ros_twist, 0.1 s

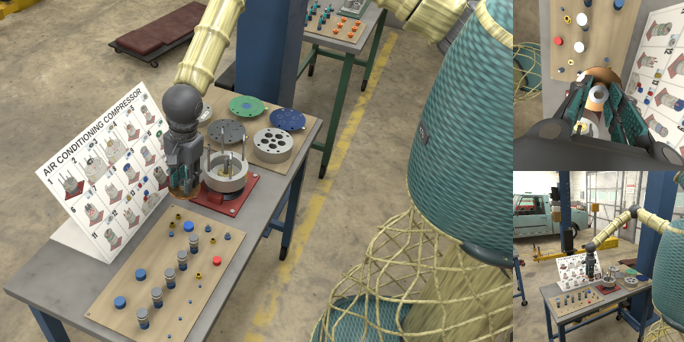R 721 -37 177, 2 2 -100, 89 -46 1, 30. Camera 570 760 991, -2 -72 -69, -100 -3 7

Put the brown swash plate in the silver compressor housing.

twist: {linear: {x: -0.118, y: -0.200, z: 0.159}, angular: {x: 0.00, y: 0.00, z: 0.00}}
gripper: {position: 0.000}
